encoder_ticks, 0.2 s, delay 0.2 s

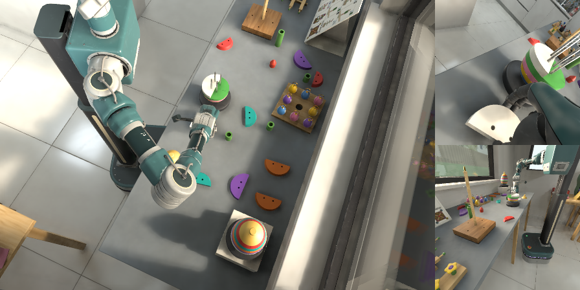R joints 82 51 -124 123 66 -25 -7, 340 -53 827, -1 -2 -100, 10 99 -2, 50, tips 15 14 124, 24 79 125, 6 79 125, -10 43 56, -22 42 51. Torso joints 730. Base. Camera 384 -652 2061, 1 38 -93, 100 6 4
2985,2634,641,3450,2799,1762,1972,50,15,14,124,24,79,125,6,79,125,-10,43,56,-22,42,51,730,0,0,2048

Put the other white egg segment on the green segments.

3071,2681,678,3529,2858,1692,2012,35,15,26,123,24,74,125,6,72,124,-10,43,56,-21,42,51,730,0,0,2048
